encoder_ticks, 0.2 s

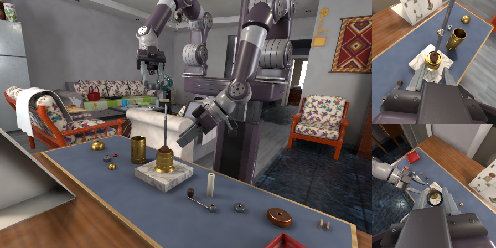R joints 3 -11 61 93 80 39 -126, 452 -58 321, 40 59 -70, 83 -56 0, 41. L joints -1 8 86 68 104 37 -156, 436 61 146, 37 -60 -71, -85 -52 0, 44. Torso joints 799. Base. Camera 894 413 344, -78 -58 -25, -61 79 5
2079,1928,2745,3107,2953,2489,619,41,2036,2144,3028,2819,3229,2473,276,44,799,0,0,2048

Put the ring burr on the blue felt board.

2195,1920,2755,3120,2895,2546,576,35,2037,2145,3028,2818,3228,2476,276,44,799,0,0,2048
